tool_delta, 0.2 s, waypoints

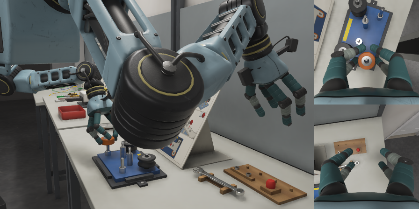R 258 128 580, 45 88 14, 31 0 -95, 59, tips 19 -38 131, 19 38 131, -19 38 131, -19 -38 131. L -149 267 841, 33 88 -35, -73 0 -68, 7, tips 19 15 128, 19 -9 126, -19 -26 131, -19 27 131. Base. Camera 353, 0 19 98, 100 0 0

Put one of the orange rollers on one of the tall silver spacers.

R500500500500500500501t500500500i500500500m500500500r500500500 L496500506500500500499t500501500i500500500m500519494r500481494 B500500500
